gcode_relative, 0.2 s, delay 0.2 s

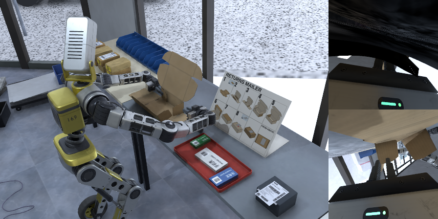R 548 -155 864, -2 97 -25, -100 -1 3, 16. L 558 110 847, 1 -99 -16, 100 1 -3, 6. Base. Camera -350 -1436 1948, 42 71 -57, 83 -55 -7

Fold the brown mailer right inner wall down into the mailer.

T1 G91 G1 X-11.1 Y-33.6 Z4.0 A-5.3 B-0.4 C0.0 S5.6
T2 G91 G1 X0.0 Y0.0 Z0.0 A0.0 B0.0 C0.0 S6.4
